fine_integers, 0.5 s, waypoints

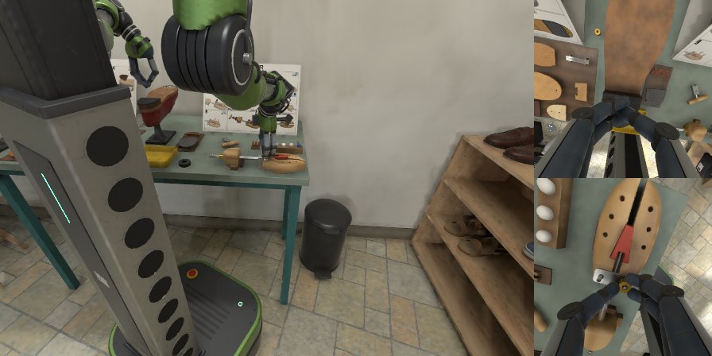R 360 -117 860, 0 0 -100, -64 -77 0, 8, tips 0 -13 146, 12 11 147, -12 12 146. L 310 366 1027, 0 0 -100, 54 -84 0, 0, tips 0 0 142, 12 0 145, -12 -2 145. Base. Camera -292 -503 1265, 72 42 -56, 52 -86 2
36026,-11678,86043,29540,-10673,-37,780,0,-1301,14562,1152,1143,14707,-1151,1234,14646,31001,36625,102706,30147,8799,-25,0,0,31,14232,1151,-47,14495,-1152,-154,14460,0,0,0

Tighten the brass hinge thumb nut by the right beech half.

35974,-11670,86001,29478,-10809,-31,1533,0,-1770,14573,1151,1588,14713,-1151,1678,14627,31026,36644,102696,30147,8799,-28,59,0,-1916,12959,1152,1682,13519,-1151,1492,13565,-3,-21,-2
